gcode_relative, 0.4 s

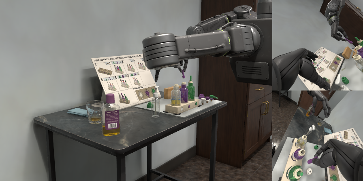R 468 -89 205, -7 -13 -99, 49 86 -15, 0, tips 13 32 105, 14 49 106, 5 37 57, -8 35 51, -18 34 46. L 476 136 220, 47 -43 -77, -57 51 -64, 80, tips 13 7 104, 18 -86 105, 3 -85 106, -11 -86 103, -24 -86 87. Base. Camera -310 1153 397, 65 -73 -20, -75 -66 -1

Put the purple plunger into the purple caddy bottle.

T1 G91 G1 X-10.4 Y17.2 Z-8.8 A-0.9 B0.3 C0.0 S0.0
T2 G91 G1 X0.0 Y0.5 Z-0.1 A0.0 B0.0 C0.0 S79.8
